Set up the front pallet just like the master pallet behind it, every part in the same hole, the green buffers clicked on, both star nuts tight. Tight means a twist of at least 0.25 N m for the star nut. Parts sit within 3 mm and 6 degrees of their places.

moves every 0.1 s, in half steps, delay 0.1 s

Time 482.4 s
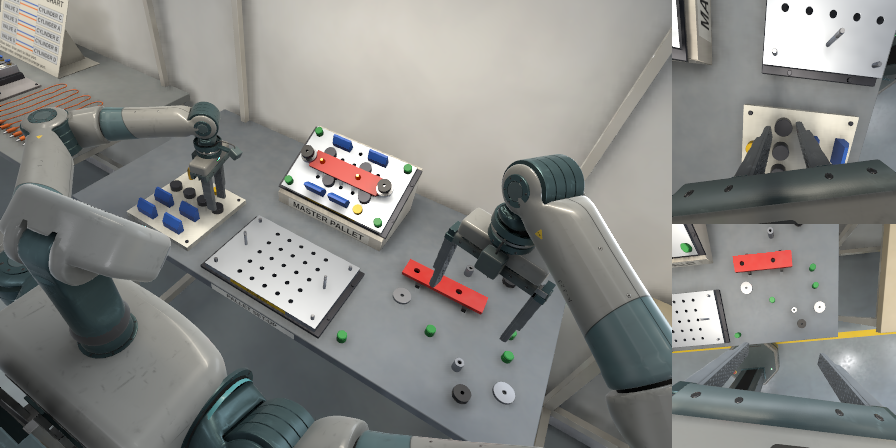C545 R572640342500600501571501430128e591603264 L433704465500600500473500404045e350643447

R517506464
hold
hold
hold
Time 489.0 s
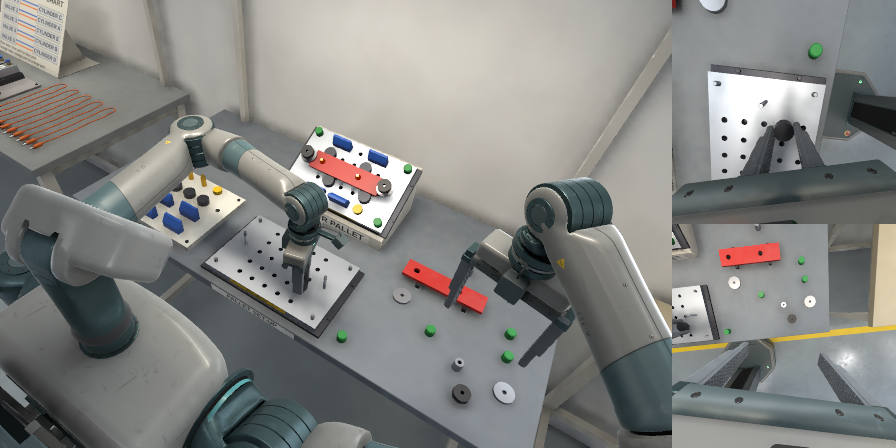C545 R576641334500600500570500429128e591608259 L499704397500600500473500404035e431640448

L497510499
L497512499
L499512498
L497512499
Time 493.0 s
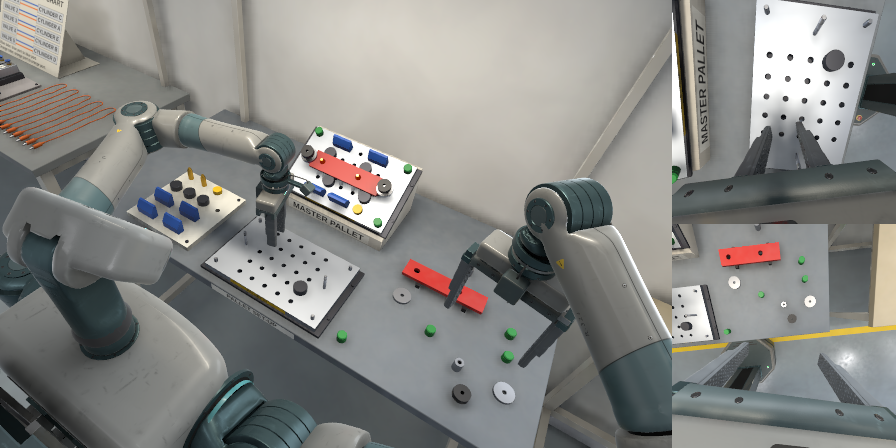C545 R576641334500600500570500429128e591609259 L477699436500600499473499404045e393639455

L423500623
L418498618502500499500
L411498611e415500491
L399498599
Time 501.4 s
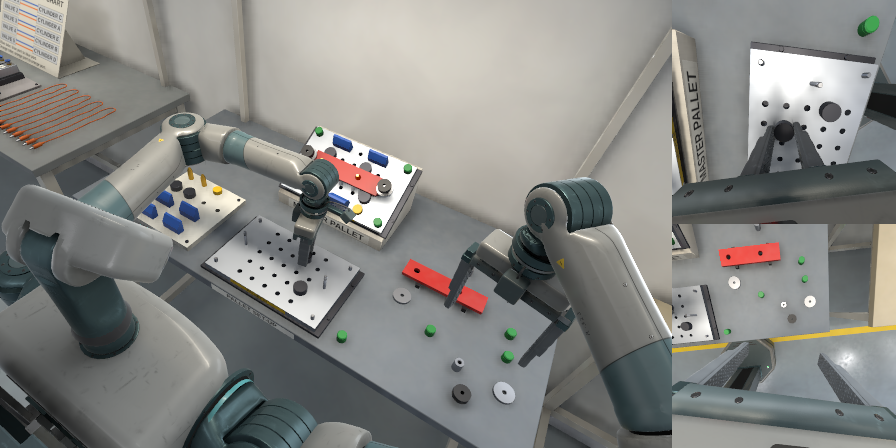C545 R576641334500600500570500429128e591608259 L500705420493600502473500404035e425640450

L497516499e502502499
L497522499500500500500e500508500
L497498499e500504500
Le500506500
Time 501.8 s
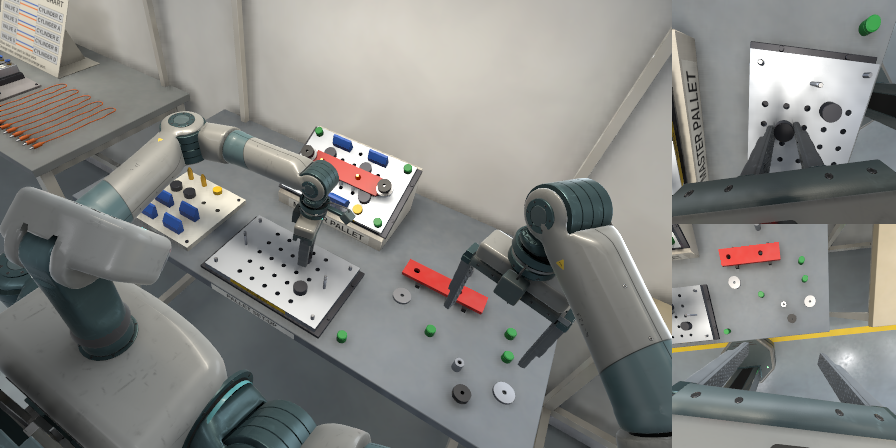C545 R576641334500600500570500429128e591609259 L500705420494600502472501404035e426639449

hold
hold
hold
hold
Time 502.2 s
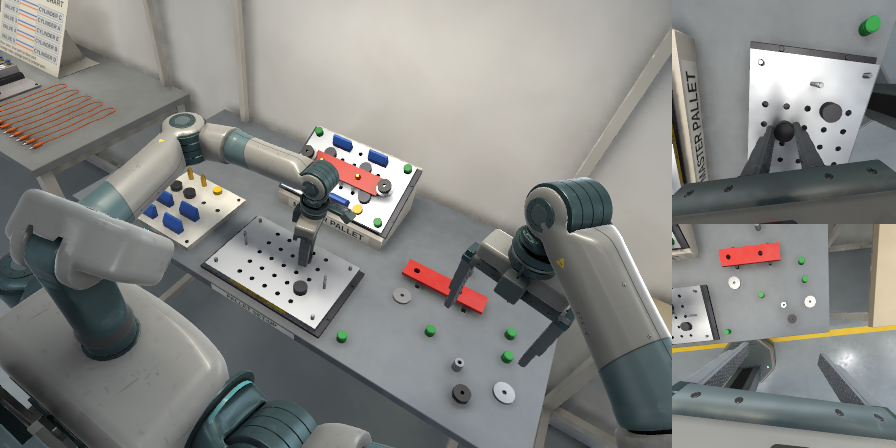C545 R576641334500600500570500429128e591609259 L500705420493600502473500404035e425640450

L497494499
L497490499
hold
L497492499
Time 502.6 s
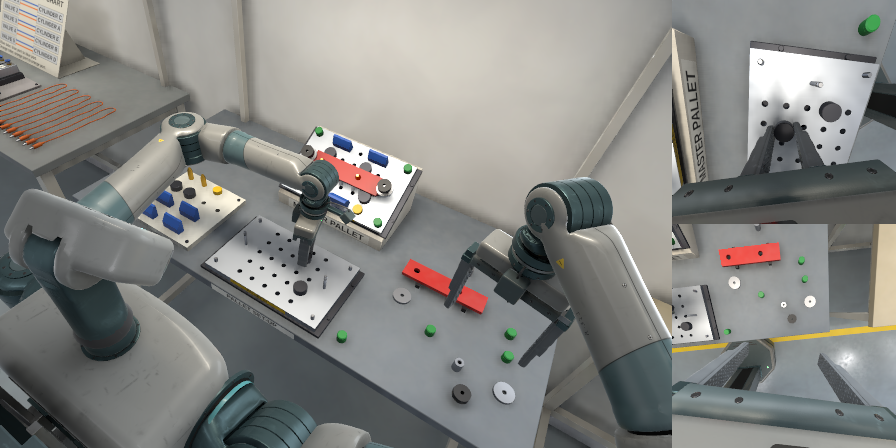C545 R576641334500600500570500429128e591609259 L500704420493600502473500404035e425639450

hold
hold
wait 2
L499500498
L499502498
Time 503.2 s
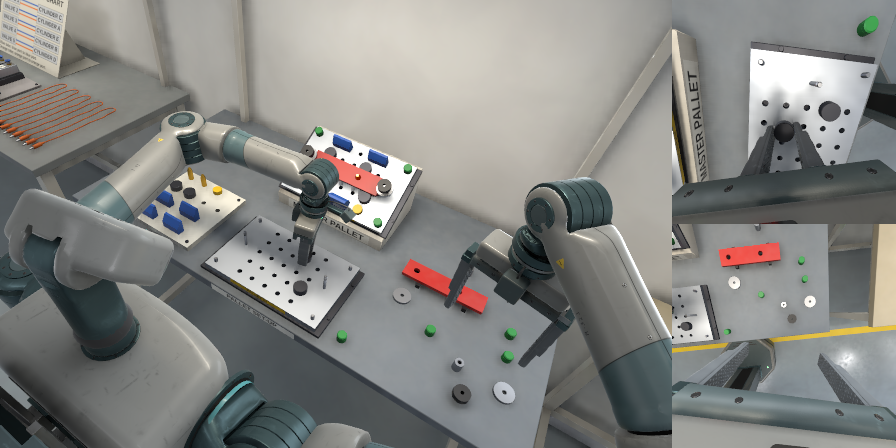C545 R576641334500600500570500429128e591609259 L500704420493600502473500404035e425639450

L499506498
L497510499
L497510499
L497512499
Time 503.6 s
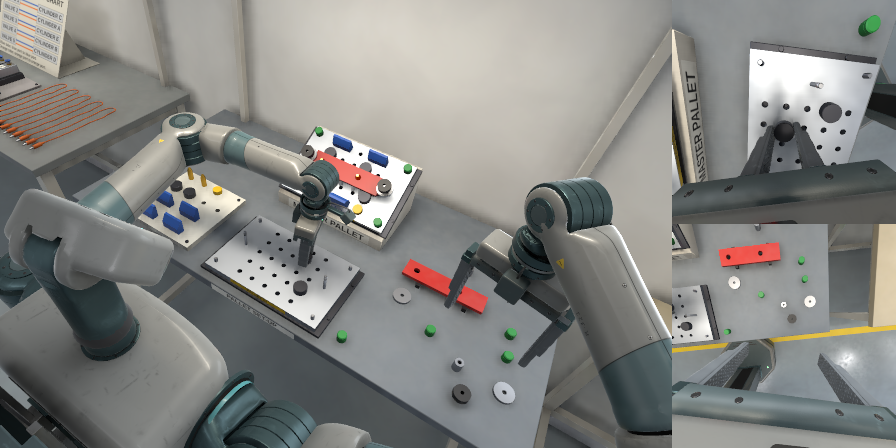C545 R576641334500600500570500429128e591609259 L500705420493600502473500404035e426640449

L497516499
L498498501
L497498499
hold
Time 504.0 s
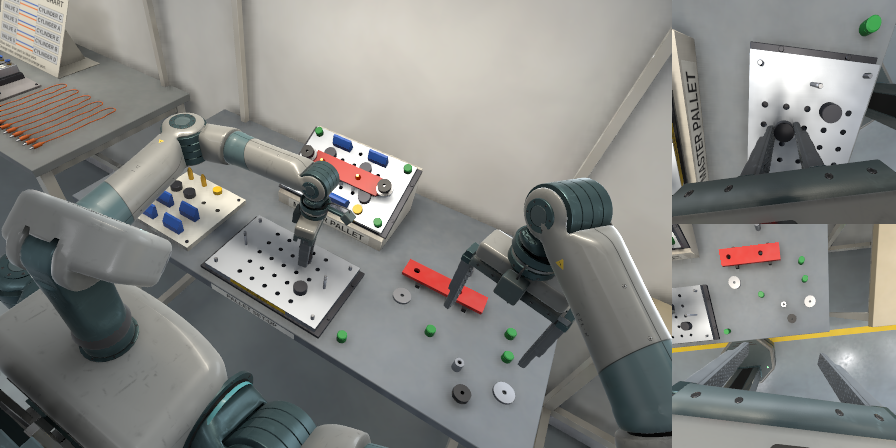C545 R576641334500600500570500429128e591609259 L500705420493600502473500404035e426640449

hold
hold
hold
hold
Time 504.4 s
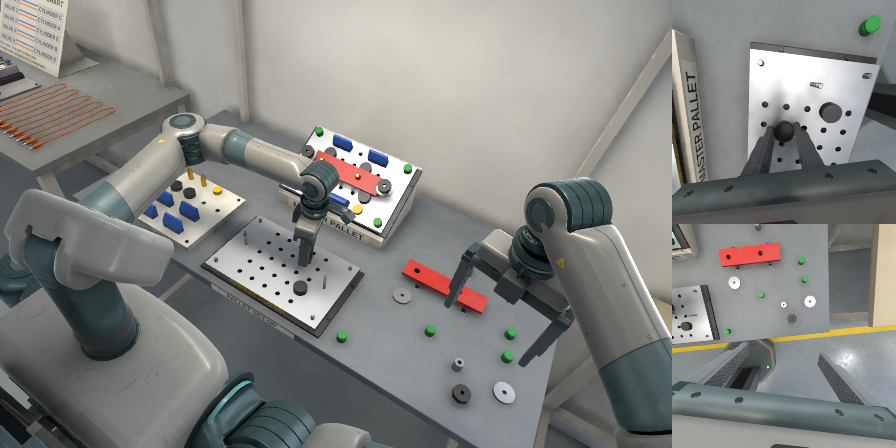C545 R576641334500600500570500429128e591609259 L500705420493600502473500404035e426640449

L497494499
L497490499
hold
L497492499
hold
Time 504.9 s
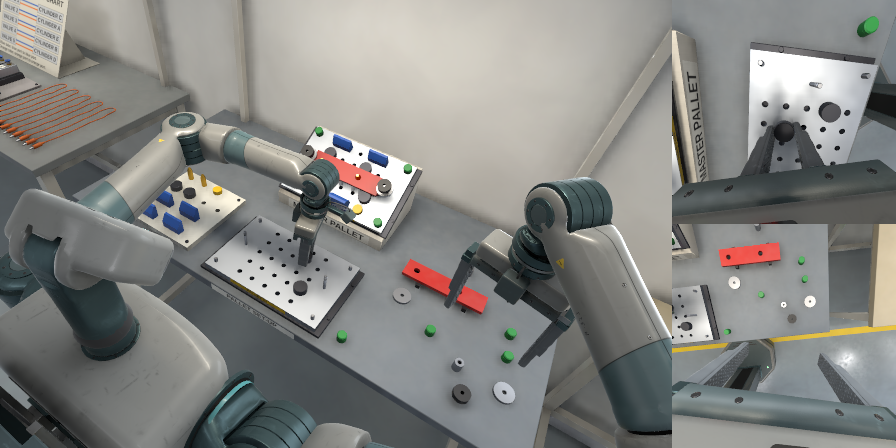C545 R576641334500600500570500429128e591609259 L500704420493600502473500404035e426640449

L497496499
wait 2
L497498499
L497500499
L497504499
L497508499
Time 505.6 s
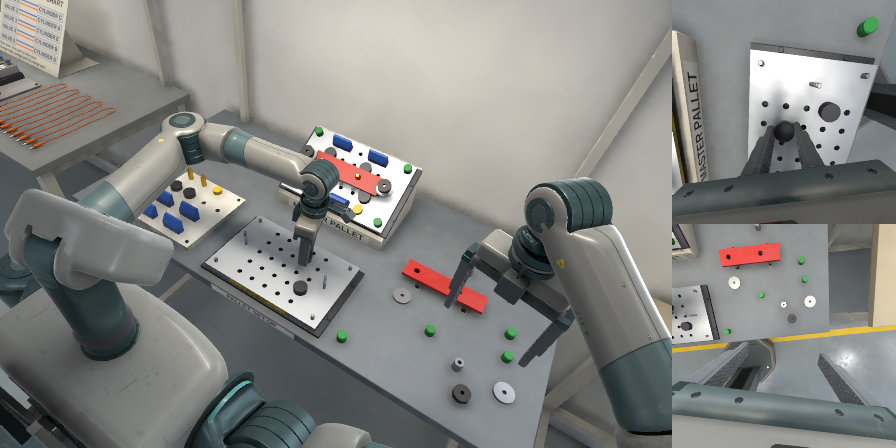C545 R576641334500600500570500429128e591609259 L500704420493600502473500404035e426640449

L497510499
L497510499
L497512499
L497516499
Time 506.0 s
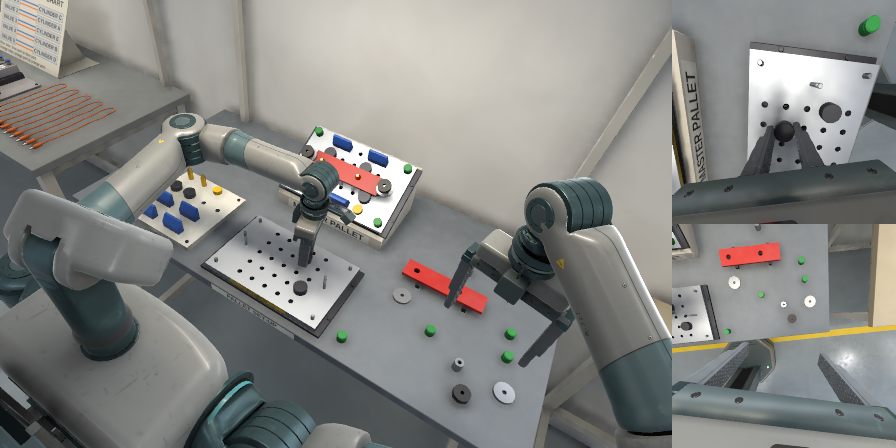C545 R576641334500600500570500429128e591609259 L500705420493600502473500404035e426640449

L498498501500500500500
L497498499
hold
hold
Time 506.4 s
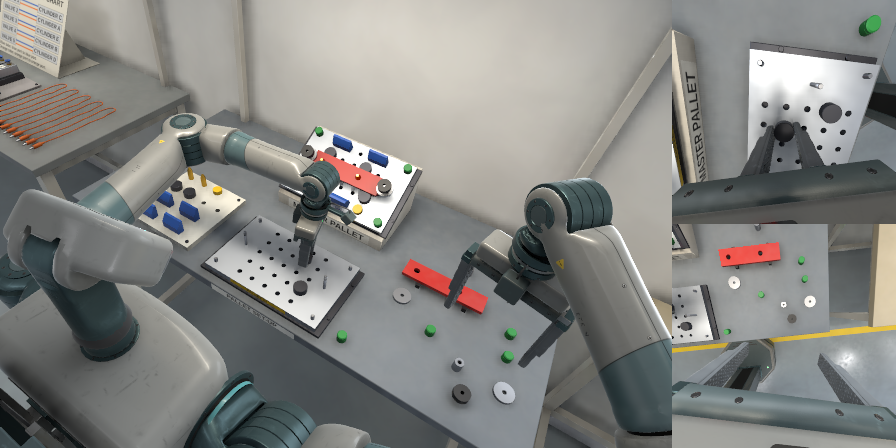C545 R576641334500600500570500429128e591609259 L500705420493600502473500404035e426640449

hold
hold
L497494497499500498500
L497490497498500496500
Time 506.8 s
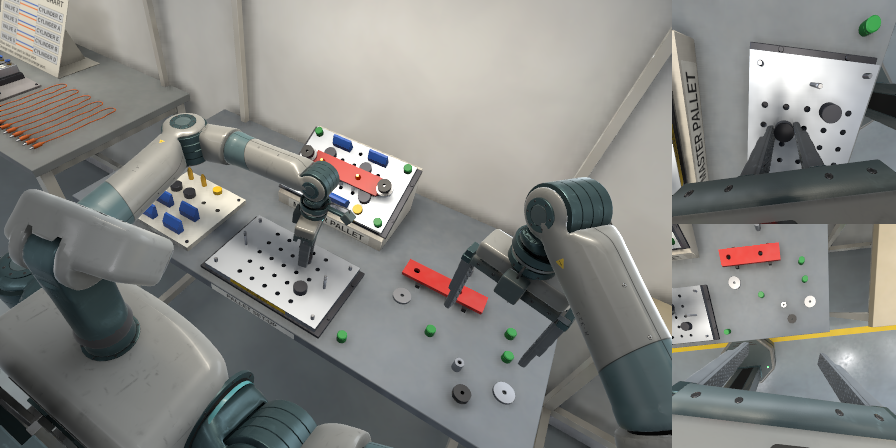C545 R576641334500600500570500429128e591609259 L500705419493600502473500404035e426640449

L497488499496500491500
L497488499496500486500
hold
hold
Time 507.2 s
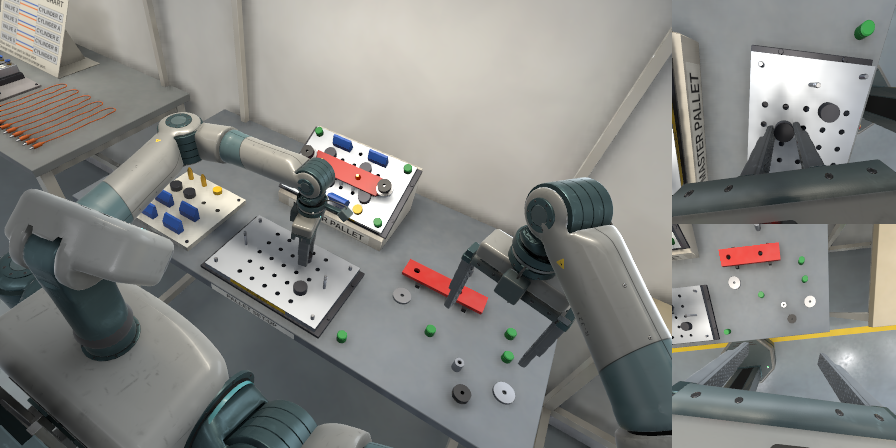C545 R576641334500600500570500429128e591609259 L500704419498600501473500404035e423640450

hold
hold
hold
hold
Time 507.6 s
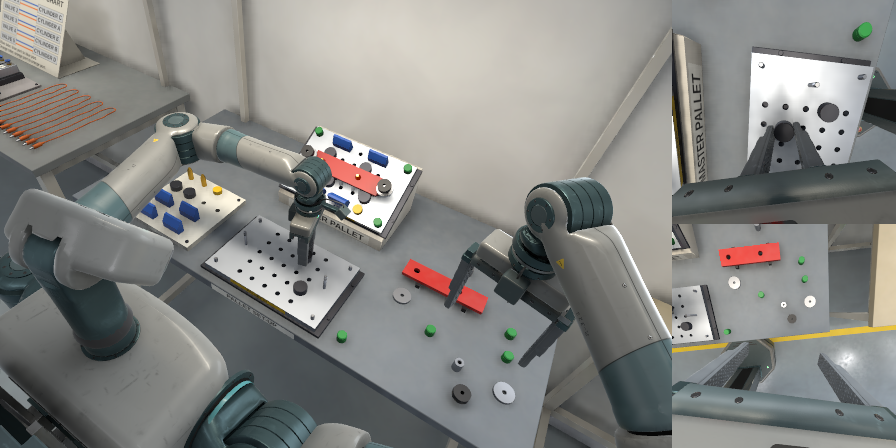C545 R576641334500600500570500429128e591609259 L500704419500600500472500404035e422641451

L496498502
L496500502
L498504501
L498508501
L498510501
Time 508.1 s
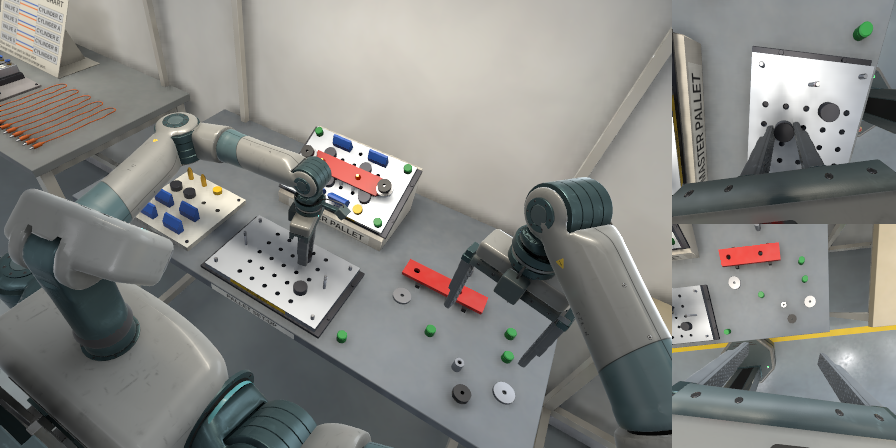C545 R576641334500600500570500429128e591609259 L500704420500600500472500404035e422641451

L498510501
L497510499499500498500
L497512499
L496512500
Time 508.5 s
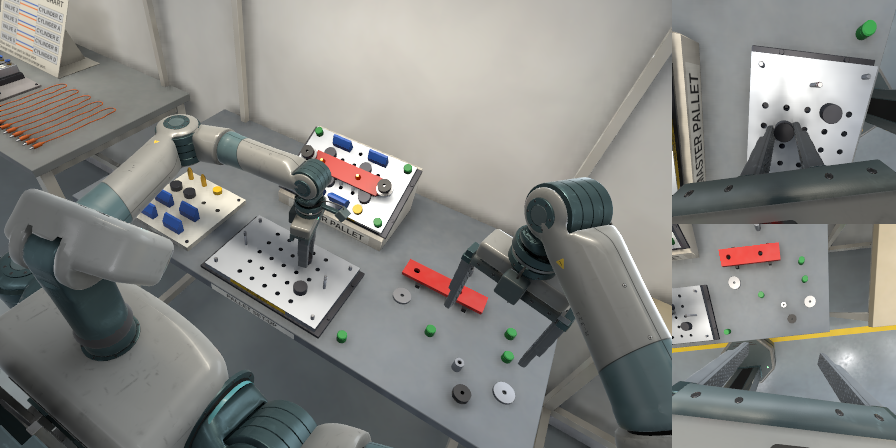C545 R576641334500600500570500429128e591609259 L501706420500600500472500404035e421643451

L496512500
L496508500
hold
hold
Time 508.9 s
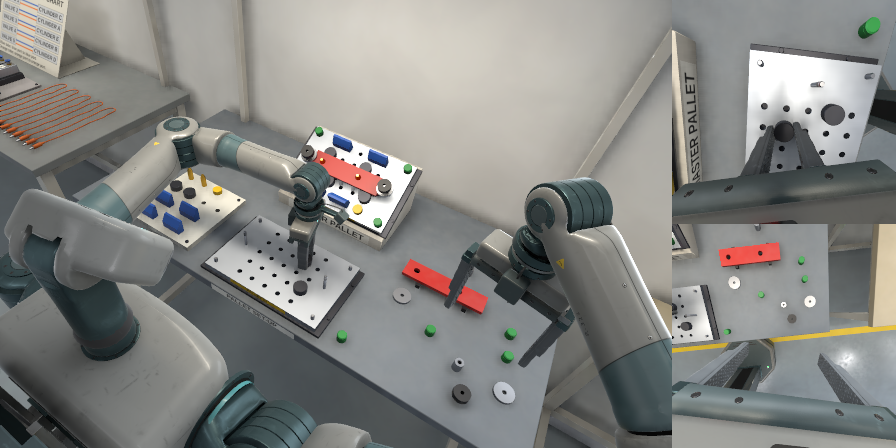C545 R576641334500600500570500429128e591609259 L501708420501600500472500404035e421644451

hold
L496502500501500502510
L496500502
hold
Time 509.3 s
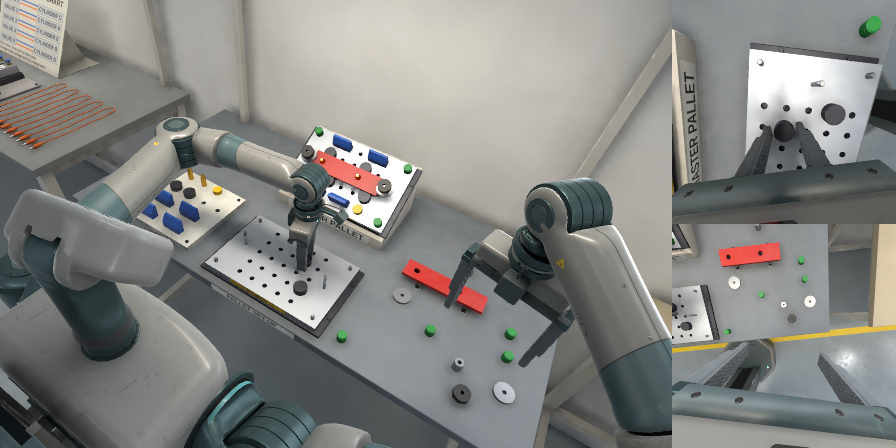C545 R576641334500600500570500429128e591609259 L500709420500600500473500404045e421644451

hold
hold
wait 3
L497480499
L494462502
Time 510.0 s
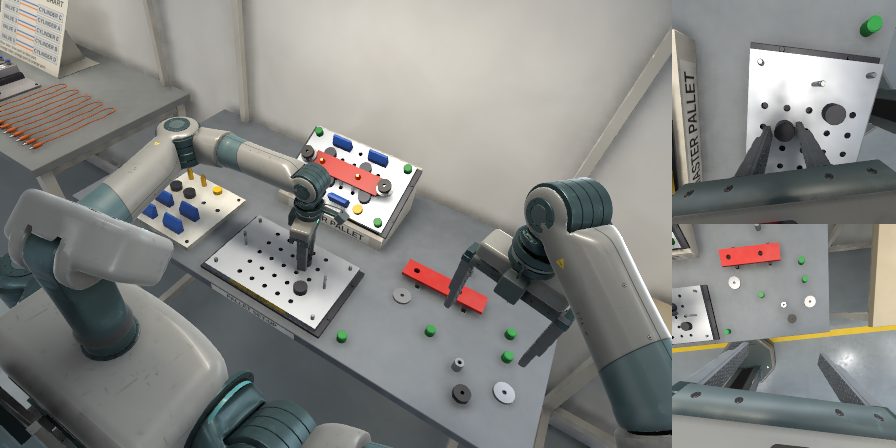C545 R576641334500600500570500429128e591609259 L500708420500600500472500404045e421644451

L482452519500504500500
L465456539500508500500
L442468567500516500500
L425476589500522500500
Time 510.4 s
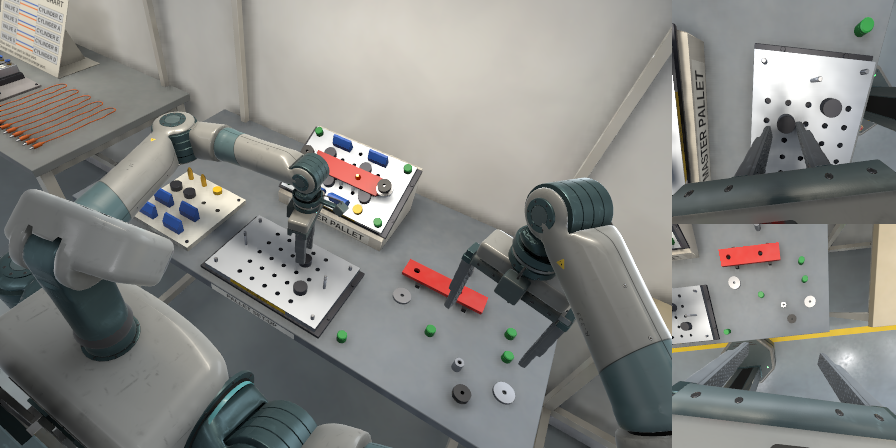C545 R576641334500600500570500429128e591609259 L498702424500600500470500405045e416640452

L414484603500528500500e394498518
L409490607500532500500e395498513
L407496608500538500500
L407498608500540500500
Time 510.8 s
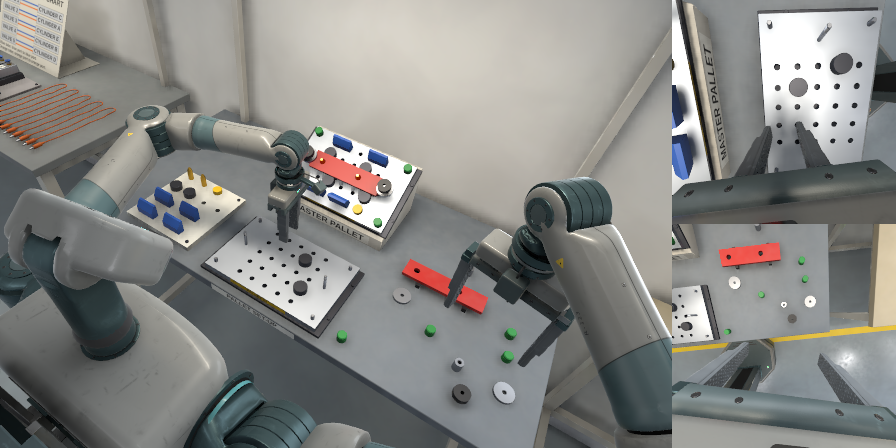C545 R576641334500600500570500429128e591609259 L486699438500600500458500409045e403640454

L406498609500542500500
L402498606500544500500
L397498599500546500500
L391500591501546502500e406504491
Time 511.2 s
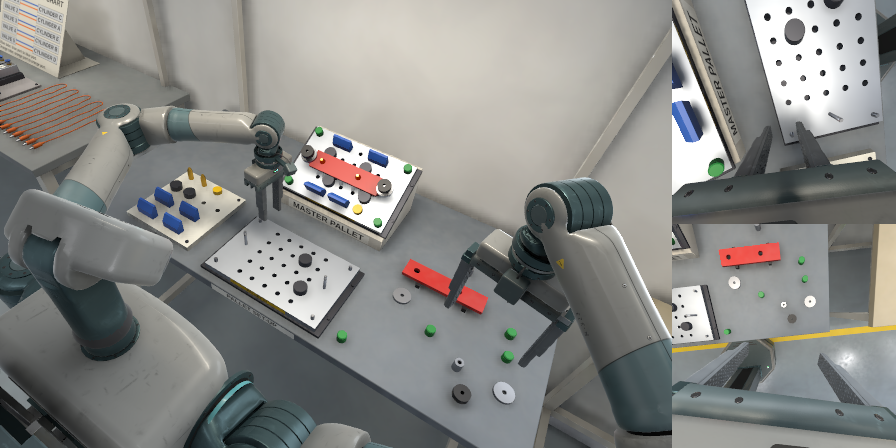C545 R576641334500600500570500429128e591609259 L469699458500600499435500424045e382642455

L384500583503546501500e402500486
L377500573502544499500
L372498562502544499500
L367498551500542500500
